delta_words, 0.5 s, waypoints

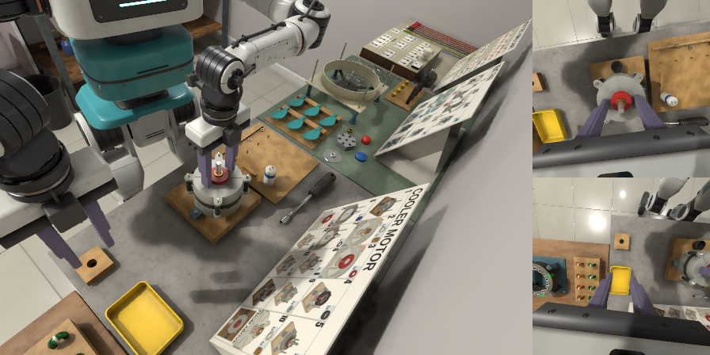R -210 453 209, 0 100 0, 69 0 72, 39. L -38 531 444, 0 100 0, 65 0 76, 61. Base. Camera 654, 10 76 64, 99 -13 0

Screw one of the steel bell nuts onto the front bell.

R right 0 L up 10 tipaway 0 close 5 B500500500
